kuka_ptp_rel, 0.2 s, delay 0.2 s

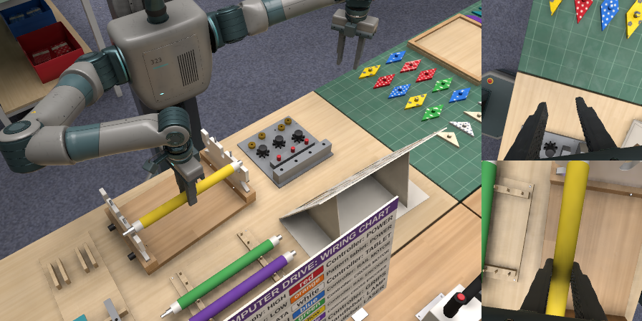R joints 109 36 -95 106 -74 93 151, 567 -167 1003, 0 -3 -100, -99 -16 0, 27. L joints 117 83 -85 118 109 -116 -21, 397 499 1059, 0 0 -100, 87 50 0, 45. Torso joints 611. Base. Camera 1224 -318 1902, -58 28 -76, 49 87 -6

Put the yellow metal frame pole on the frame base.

R: PTP_REL {A1 -0.18, A2 0.18, A3 0.08, A4 0.01, A5 -0.01, A6 -0.25, A7 -0.14}
R: GRIP(0.3)
